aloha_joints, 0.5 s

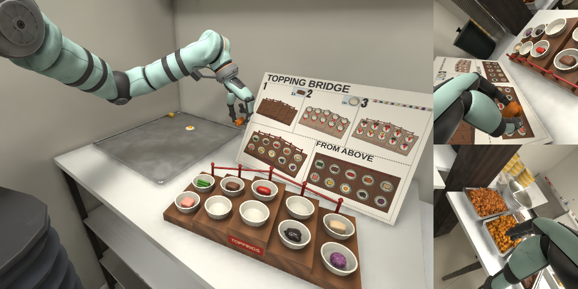R joints 80 83 -64 141 -143 94 -127, 390 -209 284, 0 0 -100, 100 0 0, 81, tips 13 -10 103, 18 89 104, 3 89 105. L joints -8 53 35 101 103 -97 -1, 349 544 163, 1 4 -100, -95 32 0, 12, tips 13 -22 104, 13 -55 105, 5 -37 60. Torso joints 325. Base. Camera 448 -19 394, -25 84 -48, 96 29 1
[-0.148, 0.933, 0.614, 1.770, 1.792, -1.697, -0.018, 0.14, 0.013, -0.022, 0.104, 0.013, -0.055, 0.105, 0.005, -0.037, 0.060, 1.388, 1.452, -1.124, 2.460, -2.495, 1.635, -2.220, 1.00, 0.013, -0.010, 0.103, 0.018, 0.089, 0.104, 0.003, 0.089, 0.105, 0.325, 0.000, 0.000, 0.000]

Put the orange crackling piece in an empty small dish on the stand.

[0.039, 0.984, 0.432, 1.645, 1.967, -1.779, -0.250, 0.10, 0.013, -0.024, 0.104, 0.013, -0.053, 0.105, 0.005, -0.036, 0.060, 1.389, 1.453, -1.123, 2.461, -2.494, 1.635, -2.220, 1.00, 0.013, -0.010, 0.103, 0.018, 0.089, 0.104, 0.003, 0.089, 0.105, 0.325, 0.000, 0.000, 0.000]
